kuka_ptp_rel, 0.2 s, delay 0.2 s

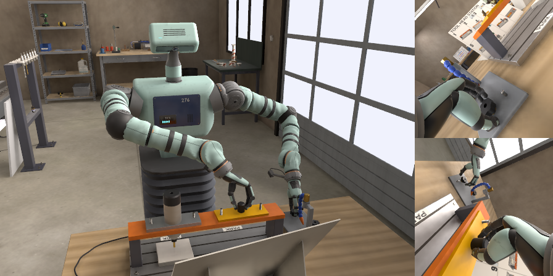R joints 93 19 -92 83 69 -42 24, 499 139 983, 41 -6 -91, 15 99 1, 18, tips 13 24 104, 18 55 106, 3 53 105. L joints -13 69 -16 115 35 -34 50, 372 396 850, 17 -2 -99, -98 11 -17, 41, tips 12 -12 105, 18 -66 105, 3 -66 106. Torso joints 313. Base. Camera 1408 -175 1561, -92 21 -34, 22 97 -1

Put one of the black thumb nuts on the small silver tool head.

R: GRIP(24.1)
R: SET_thumb({thumb_x -0.5, thumb_y -3.7, thumb_z 0.3})
R: SET_index({index_x 0.1, index_y 2.0, index_z 0.1})
R: SET_middle({middle_x -0.1, middle_y 2.2, middle_z 0.1})
L: GRIP(12.4)
L: SET_thumb({thumb_x 1.0, thumb_y -6.5, thumb_z -1.9})
L: SET_index({index_x 0.0, index_y 3.9, index_z -0.9})
L: SET_middle({middle_x 0.0, middle_y 2.0, middle_z -0.8})
